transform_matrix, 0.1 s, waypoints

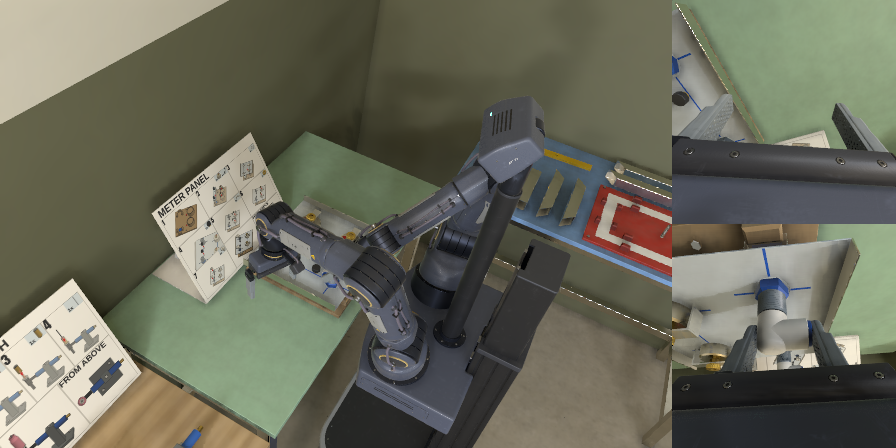R 313 65 121, 54 0 -84, 1 100 1, 56. L 400 226 173, 1 0 -100, 42 91 0, 110. Base. Camera -79 997 1296, 28 -65 -70, -87 -48 10
right matrix: -0.839 0.007 0.544 0.313 0.010 1.000 0.003 0.065 -0.544 0.008 -0.839 0.121; gripper: 0.056
left matrix: -0.907 0.422 0.013 0.400 0.422 0.907 -0.004 0.226 -0.013 0.002 -1.000 0.173; gripper: 0.110
base: 0.000 0.000 0.000

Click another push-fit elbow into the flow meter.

right matrix: -0.838 0.007 0.546 0.313 0.011 1.000 0.005 0.065 -0.546 0.010 -0.838 0.115; gripper: 0.046
left matrix: -0.905 0.426 0.013 0.401 0.426 0.905 0.002 0.226 -0.011 0.007 -1.000 0.173
